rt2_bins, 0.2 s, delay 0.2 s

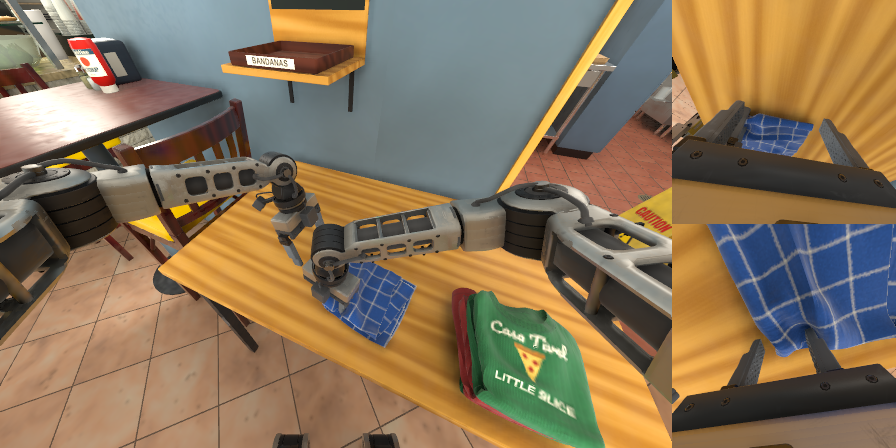R 371 11 20, 5 1 -100, -57 -82 -3, 55. L 481 64 87, -13 -24 -96, 88 -47 0, 100. Base. Head 0 45. Camera 121 0 521, 71 0 -71, 0 -100 0

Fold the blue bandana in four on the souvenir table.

0 126 126 128 128 128 128 110 128 128 128 128 128 128 23 128 128 128 128 128
